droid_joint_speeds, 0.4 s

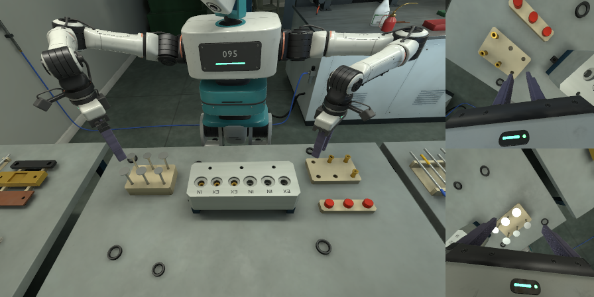R joints 135 64 -125 105 -71 92 -100, 419 -356 227, 0 0 -100, -71 -71 0, 128. L joints 107 78 -106 132 -87 87 -75, 326 309 122, 0 -1 -100, 78 -63 1, 35. Torso joints 348. Base. Camera 861 58 664, -70 -11 -71, -9 99 -7

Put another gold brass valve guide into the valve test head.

[0.00, 0.00, 0.00, -0.01, 0.00, 0.00, 0.00, 0.00, -0.17, 0.64, -0.07, 0.04, -0.28, -0.05, -0.57, 0.72, 0.000, 0.000, 0.000, 0.000]
